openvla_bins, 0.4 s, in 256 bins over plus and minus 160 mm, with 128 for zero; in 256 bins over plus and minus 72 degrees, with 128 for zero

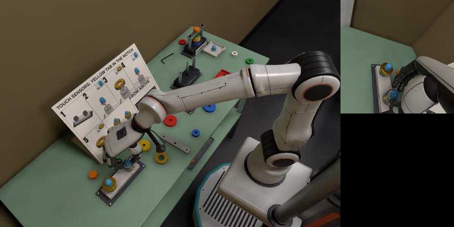R -161 177 887, 2 59 81, -96 22 -14, 28, tips 22 43 175, 33 92 177, 9 93 177, -14 57 92, -30 56 83. Camera 1749, -2 -59 -81

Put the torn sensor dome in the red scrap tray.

128 128 128 128 128 128 68 127 118 130 128 131 129 128 131 129 128 128 130 128 128 130
